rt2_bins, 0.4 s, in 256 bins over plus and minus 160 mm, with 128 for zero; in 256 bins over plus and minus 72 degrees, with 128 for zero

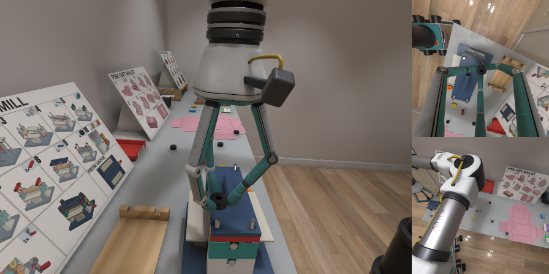R 518 -92 170, 0 0 -100, 87 -49 0, 19, tips 0 -14 198, 16 10 199, -12 7 199. Base. Camera 633 127 364, -34 -86 -38, -93 35 5

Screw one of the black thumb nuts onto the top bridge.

0 129 130 125 128 129 130 249 128 126 129 130 128 128 126 129 129 128 128 128
